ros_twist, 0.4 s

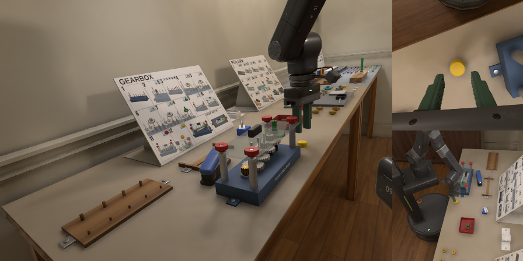R 229 -378 62, 0 1 -100, 73 68 1, 38. Base. Camera 437 336 287, 14 -95 -28, -99 -11 -12

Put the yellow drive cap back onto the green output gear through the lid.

twist: {linear: {x: 0.000, y: -0.001, z: -0.048}, angular: {x: 0.00, y: 0.00, z: 0.52}}
gripper: {position: 0.038}
cmd_vel: {linear: {x: 0.000, y: 0.000}, angular: {z: 0.000}}
